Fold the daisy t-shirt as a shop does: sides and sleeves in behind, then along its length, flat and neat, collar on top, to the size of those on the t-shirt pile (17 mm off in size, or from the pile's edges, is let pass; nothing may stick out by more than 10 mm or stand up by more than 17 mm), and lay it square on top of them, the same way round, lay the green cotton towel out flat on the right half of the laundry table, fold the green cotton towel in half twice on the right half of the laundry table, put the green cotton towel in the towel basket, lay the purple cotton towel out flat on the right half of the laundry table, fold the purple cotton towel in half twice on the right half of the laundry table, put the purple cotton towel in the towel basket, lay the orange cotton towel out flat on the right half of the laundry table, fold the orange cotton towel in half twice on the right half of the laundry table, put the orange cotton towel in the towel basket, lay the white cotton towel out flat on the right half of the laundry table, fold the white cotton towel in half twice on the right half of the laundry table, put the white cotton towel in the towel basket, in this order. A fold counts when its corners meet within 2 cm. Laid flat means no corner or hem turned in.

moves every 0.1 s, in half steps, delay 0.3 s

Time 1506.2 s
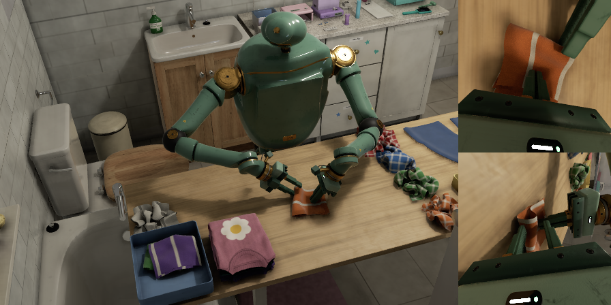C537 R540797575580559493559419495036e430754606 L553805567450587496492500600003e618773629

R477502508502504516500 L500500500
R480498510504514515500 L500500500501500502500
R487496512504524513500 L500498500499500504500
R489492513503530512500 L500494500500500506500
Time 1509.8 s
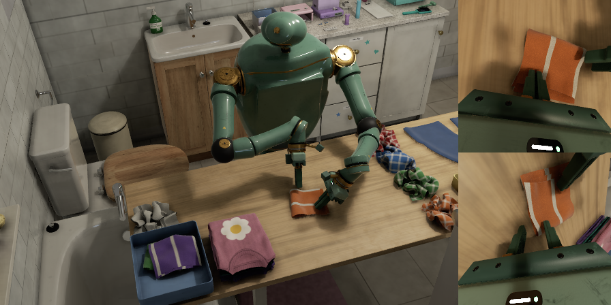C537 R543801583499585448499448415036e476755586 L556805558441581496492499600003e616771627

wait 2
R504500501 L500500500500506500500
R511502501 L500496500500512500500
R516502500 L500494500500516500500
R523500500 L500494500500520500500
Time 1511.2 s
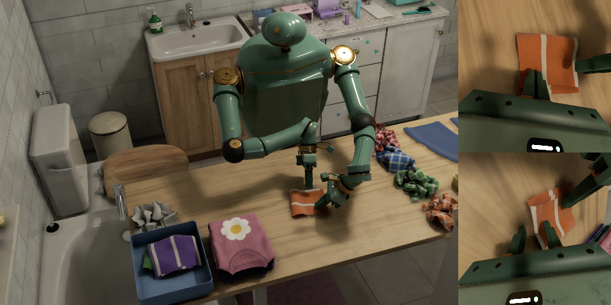C537 R553802582499586449499449414036e485756587 L556804558442580514522499598003e608763620

R512502499 L500504500500504500500
R510502497 L502504501
R507502494 L502504501
R504500493498500499500
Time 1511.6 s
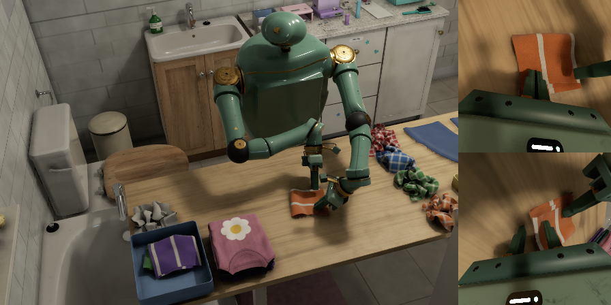C537 R558803581499586449499449414036e490757588 L555805558443580520533499594003e601757617

R502500491496500499500
R499500490
R499498488496500501500
R498498486496500499500
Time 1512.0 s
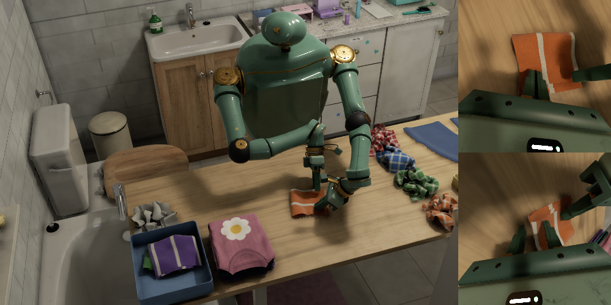C537 R559803580499585448499448415036e490758588 L555805558443580520533500594003e601757617

R499498490496500499500
R498498494
L502504501
R500500500
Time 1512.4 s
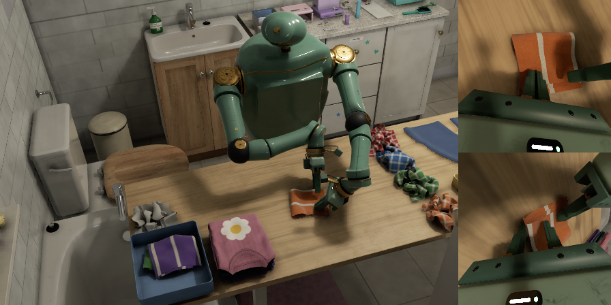C537 R559803577499584445499445416036e490758588 L555805558443579520533500594003e601757617

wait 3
R498498499496500501500
R495498495492500500500
R492496494485500500500
R490496494484500500500
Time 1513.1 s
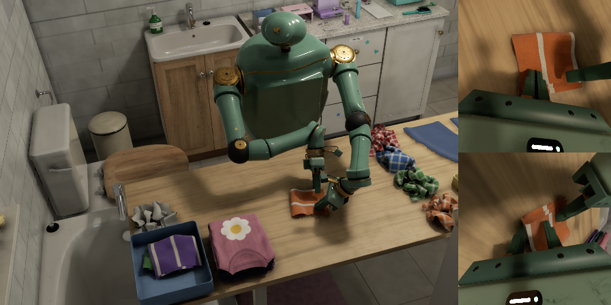C537 R559803576499583445499445417036e489758588 L555805558443579520533500594003e601757617

R486496494485500500500
R484498494485500500500
R484498496487500499500
R484496496490500501500
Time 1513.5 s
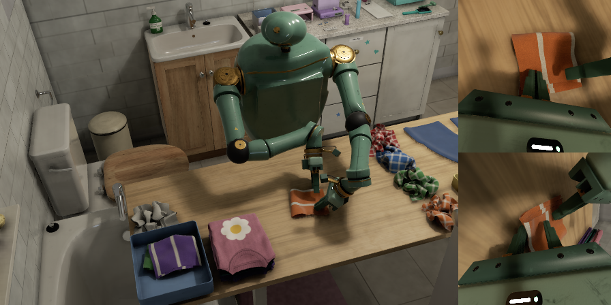C537 R557803575499578438499438422036e489758588 L555805558443579520533500594003e601757617

R482496495494500500500
R482498497496500501500
R485498498496500501500
R487500497496500501500
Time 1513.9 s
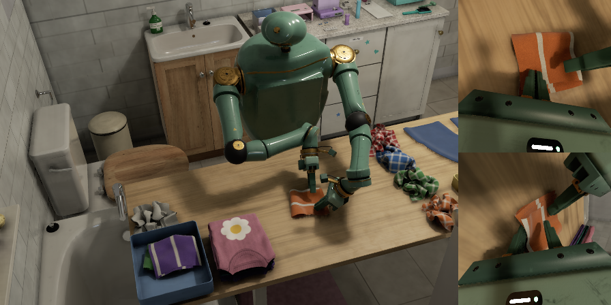C537 R554802574499572431499431428036e486759588 L555805558443579520533500594003e601757617

R487500497
R485500498498500499500
R487500499
R492500500498500501500
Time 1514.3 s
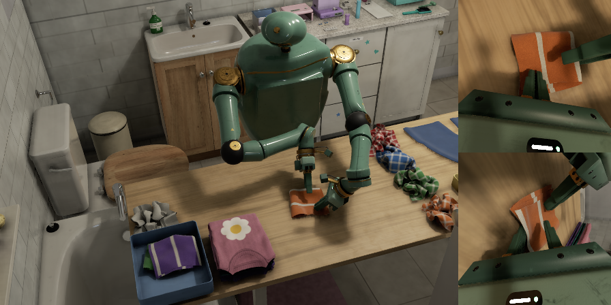C537 R550802574499570428500428430036e483759588 L555805558443579520533500594003e601757617

R496500501
hold
hold
hold
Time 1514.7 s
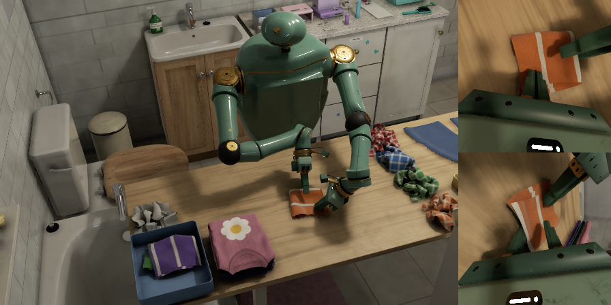C537 R548802573499569427499427431036e481759588 L555805558443579520533500594003e601757617

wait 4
R502500499
hold
hold
hold
R498500499
R497498497
R495498495
R495500495
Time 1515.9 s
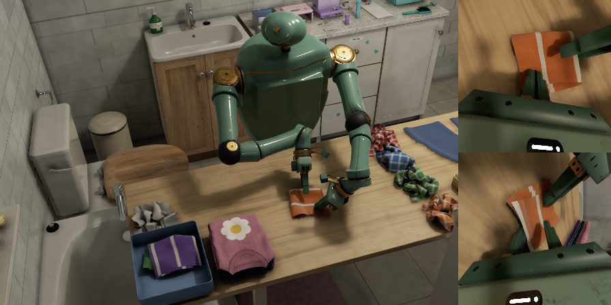C537 R548802573499569427500427431036e481759588 L555805558443579520533500594003e601757617

R495500497
hold
hold
hold
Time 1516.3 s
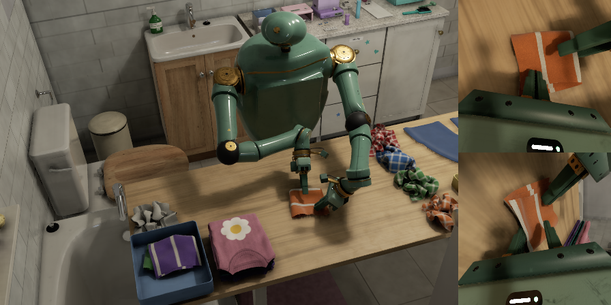C537 R547802573499569427500427431036e480758588 L555805558443579520533500594003e601757617

R501500502500500500495
R502502506
R500506506
R500506506500500500495
R500506506
R502504506500500500495
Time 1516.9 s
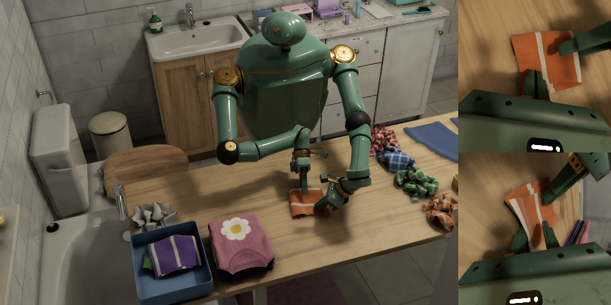C537 R547802573499569427500427431031e480759588 L555805558443579520533500594003e601757617

R500504506
R500504506500500500495
R500504506
R501502504500500500495
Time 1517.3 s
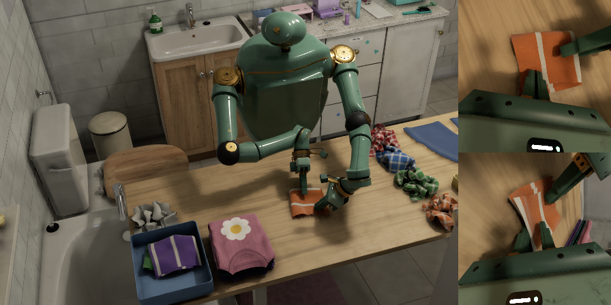C537 R547803574499569427500427431021e480760588 L555805558443579520533500594003e601757617

R501502504
R501500502500500500497
hold
R500498500500500500497
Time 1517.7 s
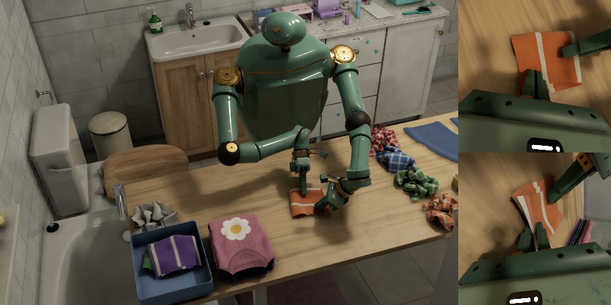C537 R547804575499569427500427431011e480760589 L555805558443579520533500594003e601757617

hold
hold
hold
L506496500
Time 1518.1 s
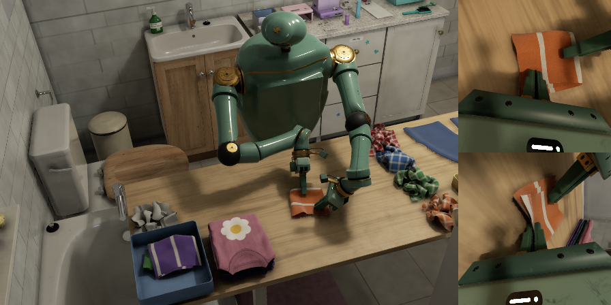C537 R547804575499569427500427431003e480760589 L555805558443579520533500594003e601757617

R501498502500500500505 L510488499
R501496502 L513478501
R500494500 L513468503500496500500
R499488498502500499500 L524460506500488500500
R499480496 L537454513501482502500
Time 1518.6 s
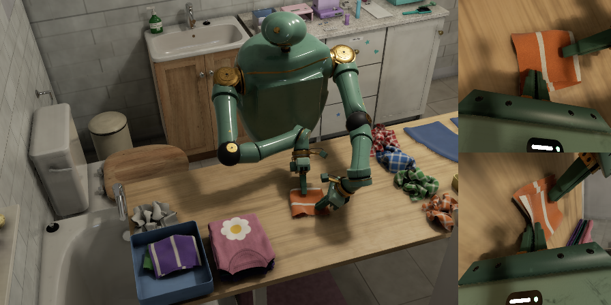C537 R547804575499569427500427431003e480760589 L556804557443580520533500594003e602757617

R501474496504500501500 L547452518501482502500
R503470495 L549454520502482501500
R500468494504500501500 L547454518503482503500
R500466492 L547452518501480504500
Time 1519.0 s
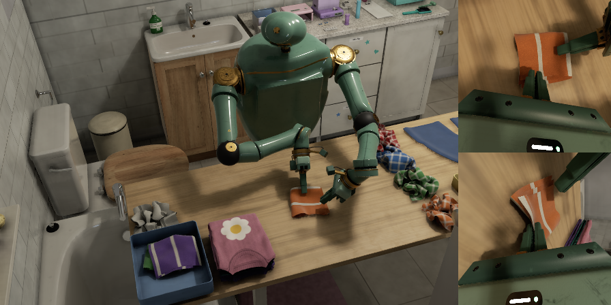C537 R547802575499569428500428431003e480759588 L561796558442580515525500597003e612760620

R499466490506500500500 L543452519501480504500
R500464485508500500500 L538452523502478506500
R498464480510500499500 L533452528500478506500
R499462475508498500500 L530454533500478506500
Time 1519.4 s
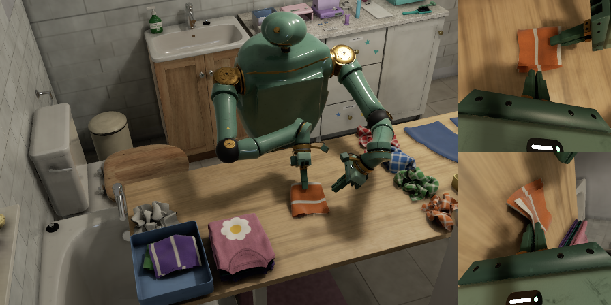C537 R547795573499572430500430428003e480755586 L572786562439579507511500599003e626761625

R499458473508498500500 L531454535502478506500
R499456473510498499500 L529456536502478508500e544506538
R494452472510498499500 L525458537500476508500
R490446472508496500500 L523462537498476509500
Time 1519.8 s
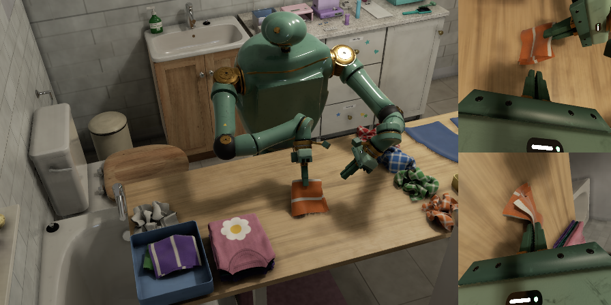C537 R547788569500576435500435424003e477750585 L579776568436577496494500600003e638762632

R480444472506494500500 L520462536498478507500
R472448473506494500500 L517466533498480507500
R465452470506496500500 L514470527498482507500
R462452469507496502500 L511472526498482509500
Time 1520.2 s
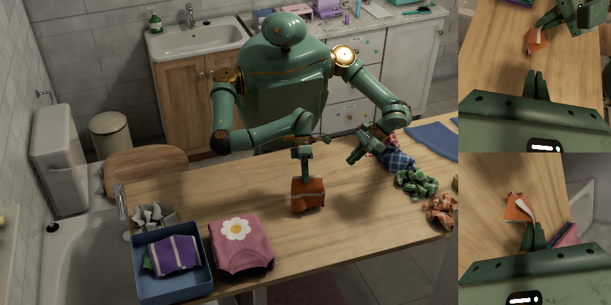C537 R546777563501581441502441419003e474743583 L585767575434573484477500597003e648763641

R458450470504494501500e460486505 L509472526500480506500
R454448469504494501500e458488507 L509472526499480504500
R445452466502494501500 L509474526497482505500
R440456465502494499500 L509478525497482505500
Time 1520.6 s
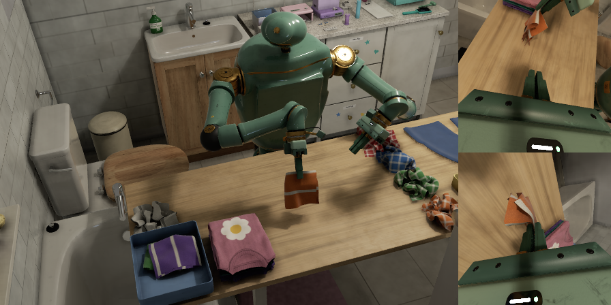C537 R539767556503583445505445417003e467738583 L589761581433569473462500593003e654763649

R439462467502494499500 L506480523497482505500
R440468471501496502500 L503482520497484505500
R450478479501496502500 L502490516499488502500
R465488485 L501494510501492502500
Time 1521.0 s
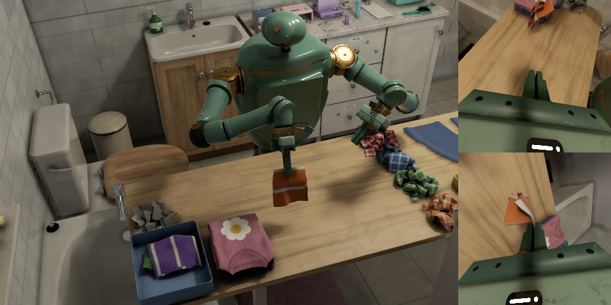C537 R527756549506585447510447416003e457735586 L591755587436567462449500586003e659761656

R481494493 L499496504
R493496498 L501498502500498500500
hold
hold
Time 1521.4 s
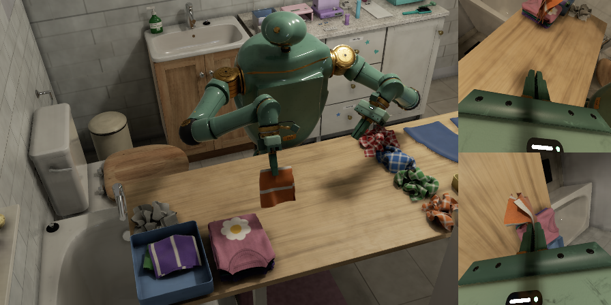C537 R517752544507585448513448416003e449734588 L592753590438565455441499581003e662761660

hold
hold
hold
hold
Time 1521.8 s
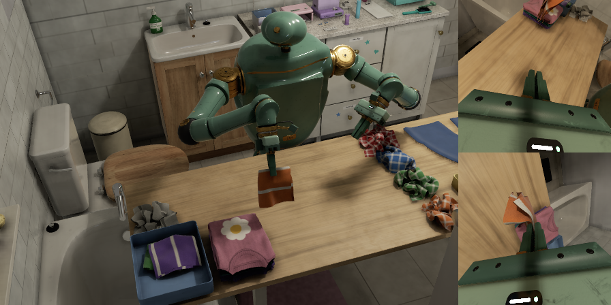C537 R516751544507585448512448416003e448734589 L592753590439565455440499580003e662760660

hold
hold
hold
hold
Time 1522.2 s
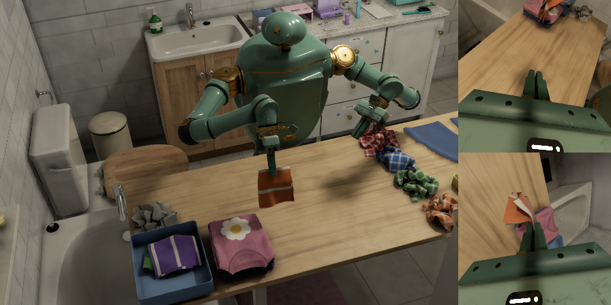C537 R516751544507585448512448416003e448734589 L592753590439565455440499580003e662760660

R481494491499498498500
R461488480498498499500
R441484469e466512518
R429482462496500499500e462514521
R421482456494500500500e459514524
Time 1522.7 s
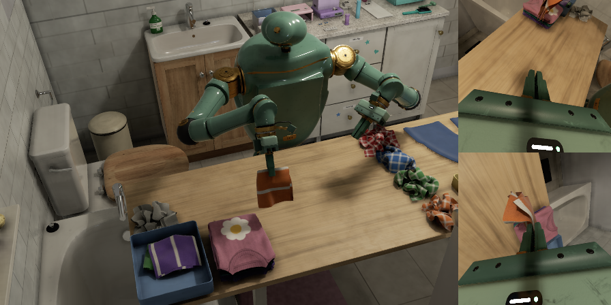C537 R512750542508585448513447416003e445735590 L592753590439565455440499580003e662760660

R421484454494498500500
R422488451
R423492449494500500500
R426496450494500500500
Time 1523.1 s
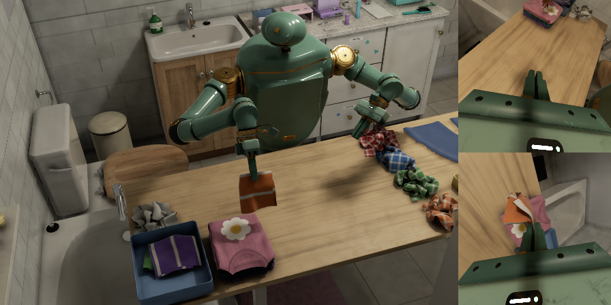C537 R498747534509583445513445418003e439737594 L592753590439565455440499580003e662761660

R424496451494500500500
R423498449491502498500
R423500447491502498500
R425502448492502500500
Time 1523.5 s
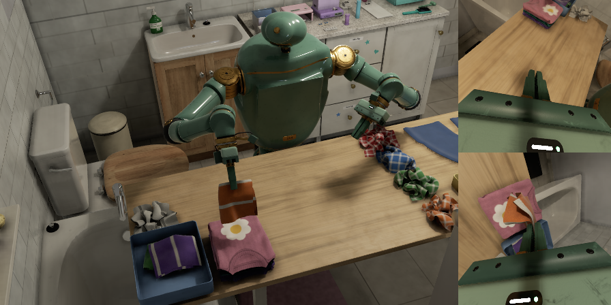C537 R482746523510581443514442420003e433739598 L592753590439565455440499580003e662760660

R426506450492502500500
R427506448492500500500
R428504443491500498500
R430506443491502498500
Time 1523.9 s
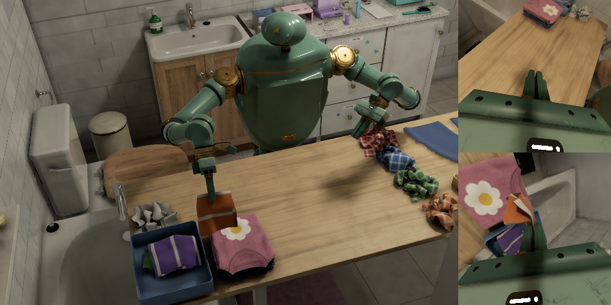C537 R466747512510578439512438423003e431741600 L592753590439565455440499580003e662760660

R432508444489502499500
R442510448489502499500
R451514451492502500500
R458520456492502500500
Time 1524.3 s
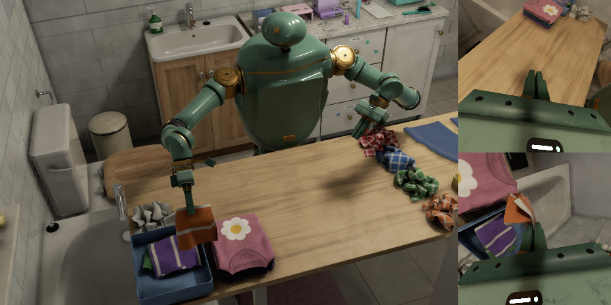C537 R450748500510575435512434426003e432741600 L592753590439565455440499580003e662760660

R461522459492504500500
R466526462492502500500
R471528464494502500500
R476530465494502500500
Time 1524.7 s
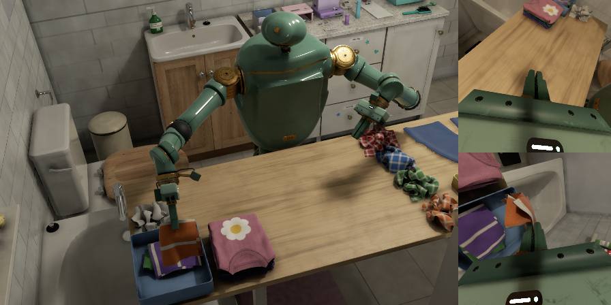C537 R438753489510571430510429430003e437739595 L592753590439565455440499580003e662760660

R481532470493502498500
R490530478494502500500
R498522486
R502510493496502501500
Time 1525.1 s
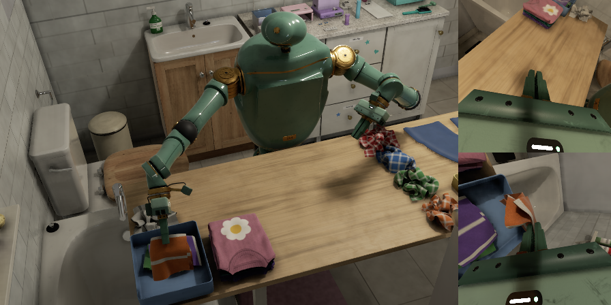C537 R432760482510568427509427433003e443737591 L592753590439565455440499580003e662760660

hold
hold
R500498500
hold
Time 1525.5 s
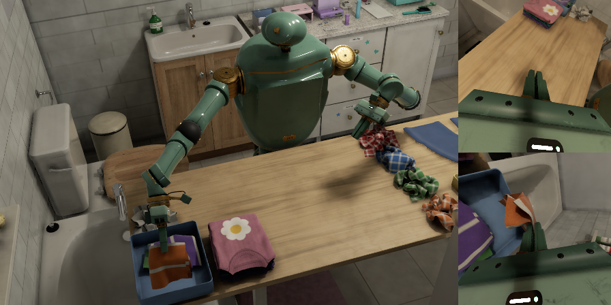C537 R432763480509566425509425435003e445737590 L592753590439565455440499580003e662760660

hold
hold
hold
hold
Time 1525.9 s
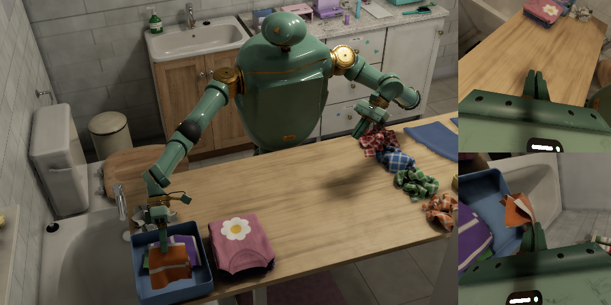C537 R432763480509566425509425435003e445737590 L592753590439565455440499580003e662760660

hold
R501496502
hold
hold
hold
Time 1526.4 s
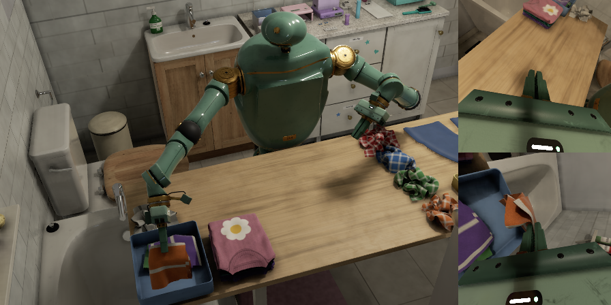C537 R432763480509566425509425435003e445737590 L592753590439565455440499580003e662760660

hold
hold
R500498500
hold
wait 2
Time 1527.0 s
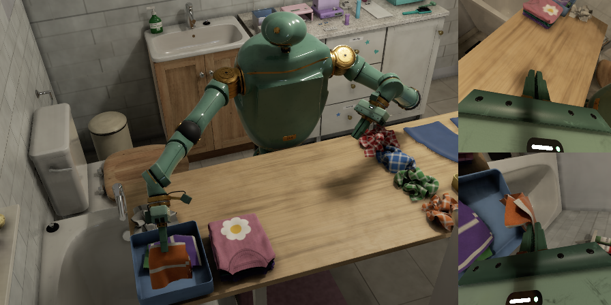C537 R432763480509566425509425435003e445737590 L592753590439565455440499580003e662760660

hold
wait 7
R496504509502500499500
R494510516504500499500
R493516521506498500500
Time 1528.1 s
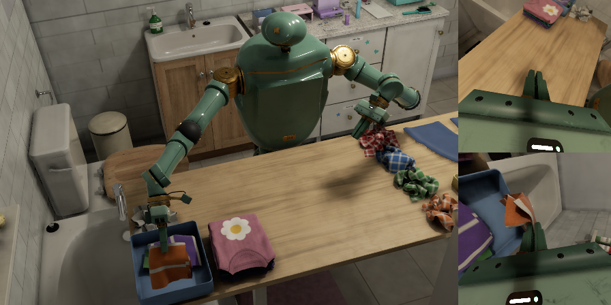C537 R432763480509566425509425435003e445737590 L592753590439565455440499580003e662760660

R494522524508498500500
R495528520508500500500
R496532516507500502500
R499532511507500502500
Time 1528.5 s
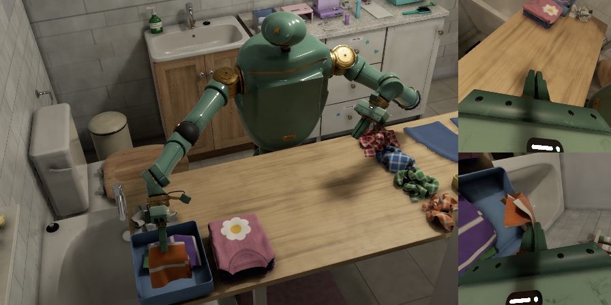C537 R431765482509568427509427432003e443739592 L592753590439565455440499580003e662760660

R500530508506500500500
R502530506506500500500
R500528508506500500500
R497524511506500500500
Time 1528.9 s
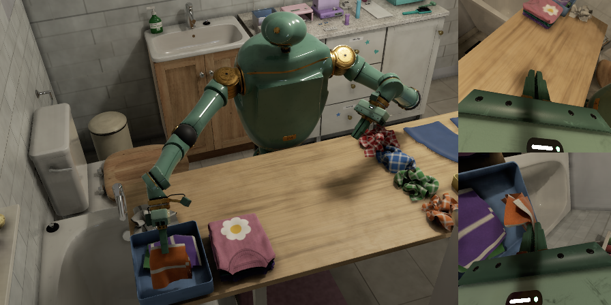C537 R430772486509572431510431429003e441743594 L592753590439565455440499580003e662760660

R494522516507500502500
R495520518
R495518520506500500500
R495514520506500500500
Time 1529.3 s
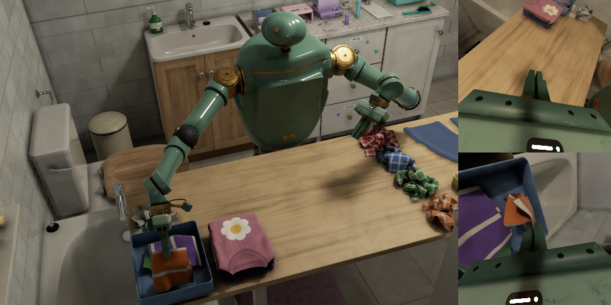C537 R430778487509575435510434425003e442744593 L592753590439565455440499580003e662760660

R493512521508500500500
R492512523509500502500
R492512523509500502500
R495510518506498500500
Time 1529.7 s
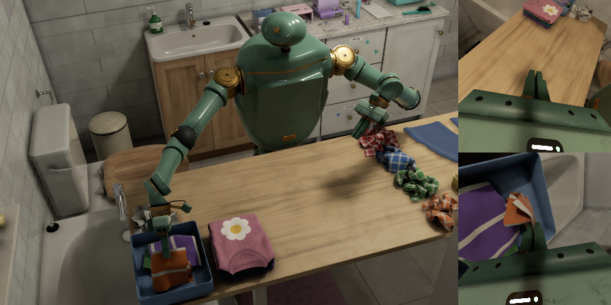C537 R429782491508578438510438422003e439747596 L592753590439565455440499580003e662760660

R498506515
R498502509502500501500
hold
hold
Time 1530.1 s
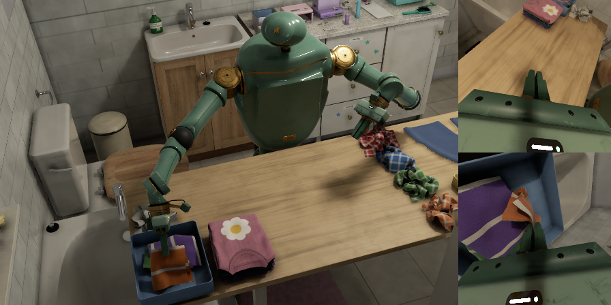C537 R428785495507582443511442419003e437748598 L592753590439565455440499580003e662760660

hold
hold
R499502504
R498504509502500499500
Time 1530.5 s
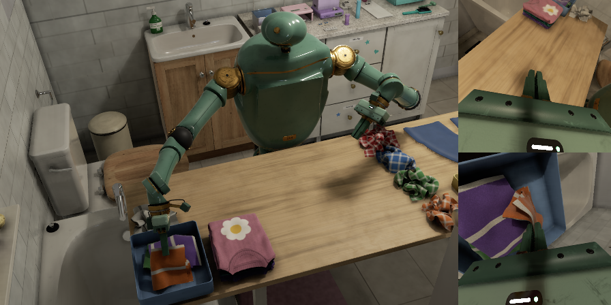C537 R427786496507582444511443418003e436749598 L592753590439565455440499580003e662760660

R497508511
R496510514504500499500
R496512516504500501500
R496512516504500501500
R496512516
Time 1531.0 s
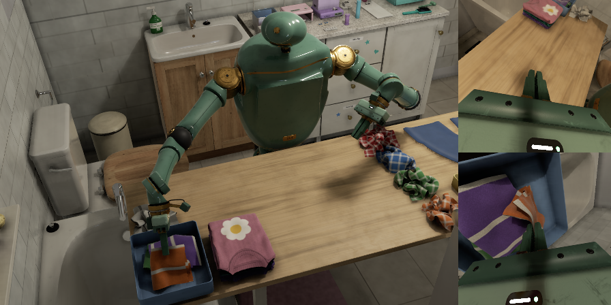C537 R427787498507583444511444418003e435749599 L592753590439565455440499580003e662760660

R496510516502500499500
R494510514
R491510513502500499500
R491508513
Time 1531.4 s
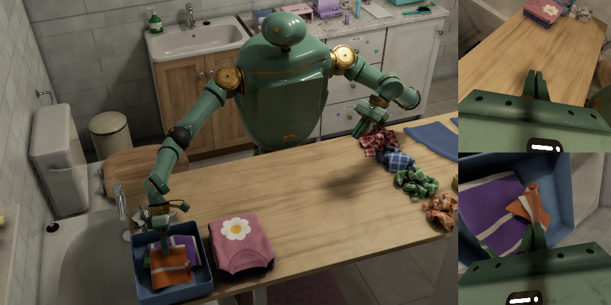C537 R426790501507584447511446416003e433751601 L592753590439565455440499580003e662760660

R491506513502500501500
R492506517
R494506516
R496504514
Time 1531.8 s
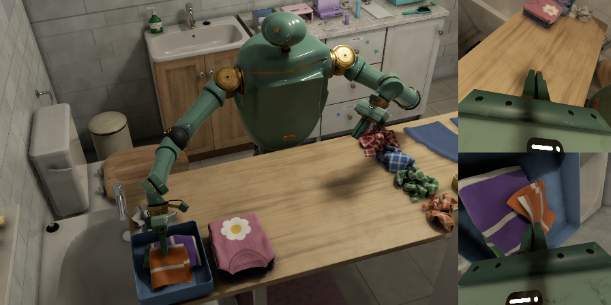C537 R425792503507585447511447416003e431752604 L592753590439565455440499580003e662760660

R496502509
R497502505
hold
hold
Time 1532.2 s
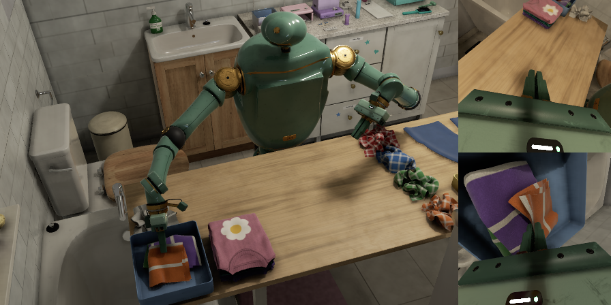C537 R424793506506585448511448415003e428753607 L592753590439565455440499580003e662760660

R501498502
hold
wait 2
R501498502500500500519
R499496502
